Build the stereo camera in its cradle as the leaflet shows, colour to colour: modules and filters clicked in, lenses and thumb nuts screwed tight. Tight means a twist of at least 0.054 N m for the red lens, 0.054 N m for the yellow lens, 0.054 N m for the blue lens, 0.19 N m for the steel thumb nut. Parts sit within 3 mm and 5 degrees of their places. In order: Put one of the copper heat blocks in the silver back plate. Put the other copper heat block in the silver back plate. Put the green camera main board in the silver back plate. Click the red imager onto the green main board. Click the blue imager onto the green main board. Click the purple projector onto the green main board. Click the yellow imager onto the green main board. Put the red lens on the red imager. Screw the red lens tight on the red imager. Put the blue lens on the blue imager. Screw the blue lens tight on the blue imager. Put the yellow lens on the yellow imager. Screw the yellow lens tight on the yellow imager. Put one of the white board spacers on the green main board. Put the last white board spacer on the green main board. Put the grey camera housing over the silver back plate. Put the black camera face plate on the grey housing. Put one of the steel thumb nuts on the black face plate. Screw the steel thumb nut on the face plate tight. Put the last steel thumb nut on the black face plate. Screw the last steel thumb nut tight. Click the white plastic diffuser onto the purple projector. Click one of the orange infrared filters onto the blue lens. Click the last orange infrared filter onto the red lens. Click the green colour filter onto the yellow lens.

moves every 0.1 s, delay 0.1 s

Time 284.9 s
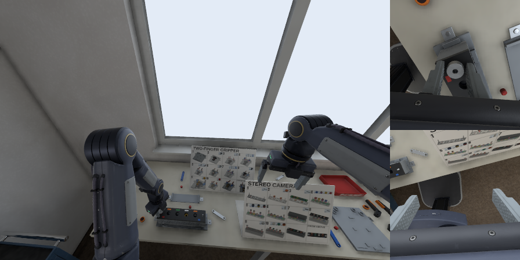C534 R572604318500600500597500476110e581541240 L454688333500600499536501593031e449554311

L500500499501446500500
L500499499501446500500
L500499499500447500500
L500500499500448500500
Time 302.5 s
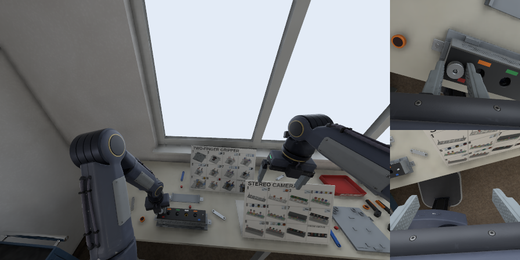C534 R572604318500600500597500476110e581541240 L454688333500600500593500536031e441555311

L500500499500448500500
L500500499500446500500
L500499499500446500500
L500499499500447500500e512499500
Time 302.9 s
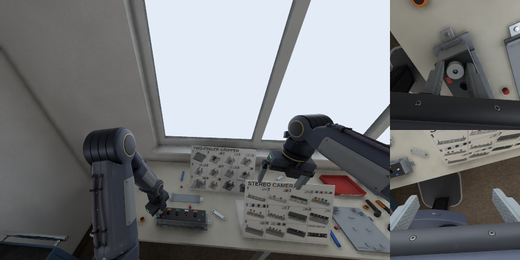C534 R572604318500600500597500476110e581541240 L454688333500600500538500593031e449554311

L500499499500448500500
L499499499500447500500
L499499499501447500500
L500500499501448500500
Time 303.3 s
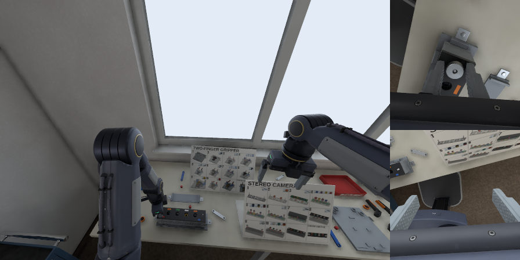C534 R572603318500600500597500476110e581541240 L454688333500600499458501591031e455554311

L500500499500448500500
L500499499500447500500
L500499499500452500500
L500499499500472500500
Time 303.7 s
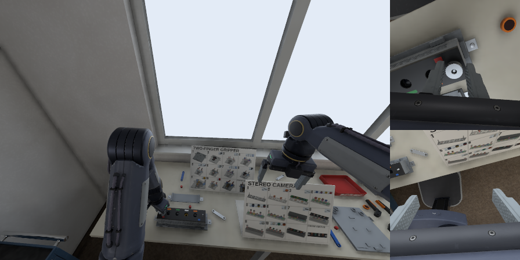C534 R572603318500600500597500476110e581541240 L454688333500600500406500534031e462555311

L500500500500491500500
hold
hold
L499499499500500500469
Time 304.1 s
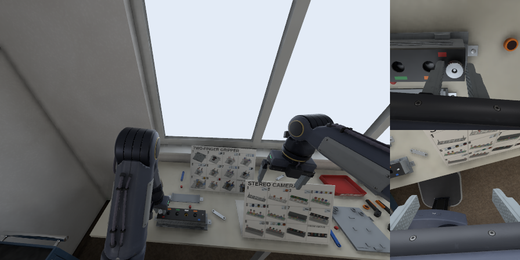C534 R572603318500600500597500476110e581541240 L454688333500600500402500518031e463555312

hold
hold
hold
hold
